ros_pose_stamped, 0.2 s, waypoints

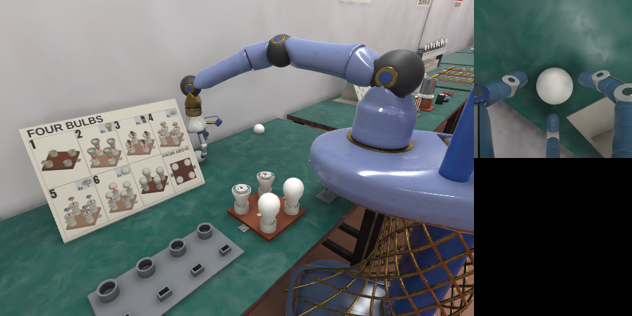R 659 -97 40, 0 0 -100, 16 99 0, 73, tips 0 -45 146, 39 22 146, -38 22 146. Base. Camera 218 719 491, 28 -84 -47, -95 -31 -2
pose: {position: {x: 0.6588, y: -0.0971, z: 0.0399}, orientation: {x: -0.080, y: -0.997, z: 0.002, w: 0.002}}
gripper: {position: 0.0730}
thumb: {thumb_x: 0.0000, thumb_y: -0.0446, thumb_z: 0.1463}
index: {index_x: 0.0389, index_y: 0.0218, index_z: 0.1460}
middle: {middle_x: -0.0384, middle_y: 0.0222, middle_z: 0.1461}
base: {forward: 0.0000, left: 0.0000, turn_left: 0.000}

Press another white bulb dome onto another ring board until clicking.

pose: {position: {x: 0.6581, y: -0.0950, z: 0.0226}, orientation: {x: -0.080, y: -0.997, z: 0.002, w: 0.001}}
gripper: {position: 0.0735}
thumb: {thumb_x: 0.0000, thumb_y: -0.0448, thumb_z: 0.1463}
index: {index_x: 0.0391, index_y: 0.0220, index_z: 0.1460}
middle: {middle_x: -0.0387, middle_y: 0.0224, middle_z: 0.1461}
